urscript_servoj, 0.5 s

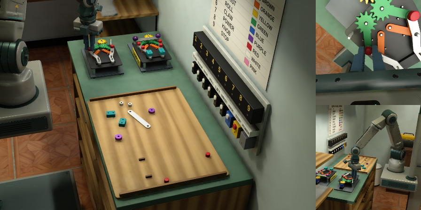R joints -68 29 -32 121 26 37 -35, 376 280 82, 0 0 -100, 80 -60 0, 14. Torso joints 480. Base. Camera 127 -1375 1038, 26 76 -60, 95 -30 3
servoj([-1.1901, 0.5120, -0.5578, 2.1095, 0.4469, 0.6396, -0.6027])
rq_move(223)
set_torso([0.480])
set_base([0.000, 0.000, 0.0000])

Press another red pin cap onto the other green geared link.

servoj([-1.1930, 0.5063, -0.5609, 2.1100, 0.4404, 0.6445, -0.5977])
rq_move(200)
set_base([0.000, 0.000, -0.0003])
